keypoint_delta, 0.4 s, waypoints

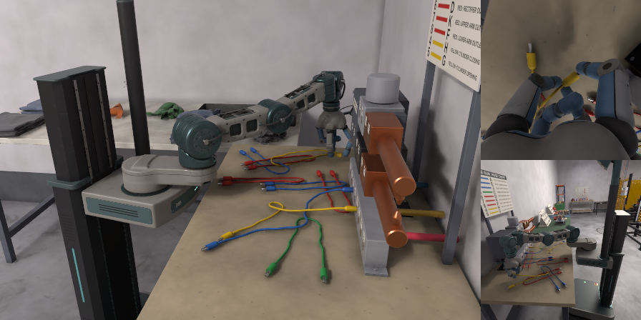R 324 557 1422, 6 100 -2, -33 0 -94, 5, tips 0 -11 158, 50 0 157, 0 13 157, 23 0 98. Base. Camera 601, -1 38 93, 100 2 0

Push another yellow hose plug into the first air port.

R500479500498501495501501503t500501500i500500501m500497499r500500501
